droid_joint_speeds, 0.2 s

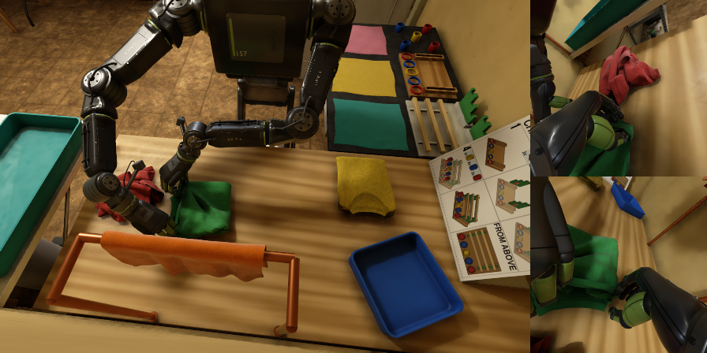R joints 67 41 -79 60 111 -57 -64, 576 -236 39, 0 0 -100, 34 94 0, 22, tips 15 28 124, 21 65 125, 4 65 126, -13 65 121, -28 68 109. L joints 63 -10 -89 74 42 -56 35, 415 -239 38, 0 0 -100, -57 82 0, 22, tips 15 -29 125, 21 -66 125, 4 -66 125, -12 -66 122, -28 -68 109. Torso joints 437. Base. Camera 830 92 812, -51 -5 -86, -10 100 0

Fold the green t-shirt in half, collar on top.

[0.03, 0.02, 0.03, -0.04, 0.02, -0.07, -0.04, 0.77, 0.000, 0.000, 0.000, 0.000, 0.000, 0.000, 0.000, 0.000, 0.000, 0.000, 0.000, 0.000, 0.000, 0.000, 0.000, 0.03, -0.08, 0.02, -0.03, 0.01, -0.05, 0.02, 0.77, 0.000, 0.000, 0.000, 0.000, 0.000, 0.000, 0.000, 0.000, 0.000, 0.000, 0.000, 0.000, 0.000, 0.000, 0.000, 0.000, 0.000, 0.000, 0.00]
